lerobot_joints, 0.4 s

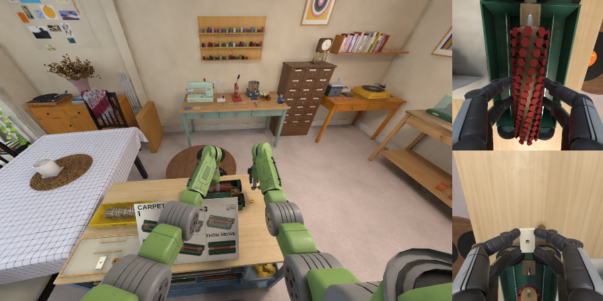R joints 3 28 31 42 136 125 -46, 630 -224 992, 0 0 -100, -100 0 0, 21, tips 19 -19 146, 18 18 145, -18 18 146, -18 -19 146. L joints -19 38 24 33 141 117 -19, 628 9 992, 0 0 -100, 100 1 0, 43, tips 19 30 146, 18 -29 146, -18 -29 146, -18 30 146. Torso joints 847. Base. Camera 120 -10 1703, 75 -7 -65, -9 -100 0
{"right_j1.pos": 2.6, "right_j2.pos": 27.7, "right_j3.pos": 30.8, "right_j4.pos": 41.7, "right_j5.pos": 136.4, "right_j6.pos": 124.5, "right_j7.pos": -46.4, "right_grip.pos": 17, "right_thumb_x.pos": 18.5, "right_thumb_y.pos": -18.7, "right_thumb_z.pos": 145.7, "right_index_x.pos": 18.4, "right_index_y.pos": 18.2, "right_index_z.pos": 145.2, "right_middle_x.pos": -18.4, "right_middle_y.pos": 18.4, "right_middle_z.pos": 146.5, "right_ring_x.pos": -18.4, "right_ring_y.pos": -18.5, "right_ring_z.pos": 146.4, "left_j1.pos": -19.0, "left_j2.pos": 38.1, "left_j3.pos": 24.1, "left_j4.pos": 32.8, "left_j5.pos": 140.6, "left_j6.pos": 117.0, "left_j7.pos": -19.4, "left_grip.pos": 34, "left_thumb_x.pos": 18.6, "left_thumb_y.pos": 30.3, "left_thumb_z.pos": 146.2, "left_index_x.pos": 18.4, "left_index_y.pos": -29.1, "left_index_z.pos": 146.0, "left_middle_x.pos": -18.4, "left_middle_y.pos": -29.0, "left_middle_z.pos": 146.2, "left_ring_x.pos": -18.4, "left_ring_y.pos": 30.4, "left_ring_z.pos": 146.2, "t1.pos": 847.5, "forward.pos": 0.0, "left.pos": 0.0, "turn_left.pos": 0.0}

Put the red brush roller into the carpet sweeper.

{"right_j1.pos": 2.6, "right_j2.pos": 27.6, "right_j3.pos": 30.9, "right_j4.pos": 41.7, "right_j5.pos": 136.4, "right_j6.pos": 124.6, "right_j7.pos": -46.5, "right_grip.pos": 5, "right_thumb_x.pos": 18.5, "right_thumb_y.pos": -10.3, "right_thumb_z.pos": 142.7, "right_index_x.pos": 18.4, "right_index_y.pos": 6.8, "right_index_z.pos": 141.1, "right_middle_x.pos": -18.4, "right_middle_y.pos": 5.1, "right_middle_z.pos": 141.4, "right_ring_x.pos": -18.4, "right_ring_y.pos": -2.9, "right_ring_z.pos": 140.7, "left_j1.pos": -19.3, "left_j2.pos": 39.7, "left_j3.pos": 20.3, "left_j4.pos": 32.4, "left_j5.pos": 143.3, "left_j6.pos": 112.3, "left_j7.pos": -16.6, "left_grip.pos": 23, "left_thumb_x.pos": 18.5, "left_thumb_y.pos": 12.5, "left_thumb_z.pos": 141.2, "left_index_x.pos": 18.4, "left_index_y.pos": -4.4, "left_index_z.pos": 138.2, "left_middle_x.pos": -18.4, "left_middle_y.pos": -3.2, "left_middle_z.pos": 137.4, "left_ring_x.pos": -18.4, "left_ring_y.pos": 4.7, "left_ring_z.pos": 138.4, "t1.pos": 847.6, "forward.pos": 0.0, "left.pos": 0.0, "turn_left.pos": 0.0}
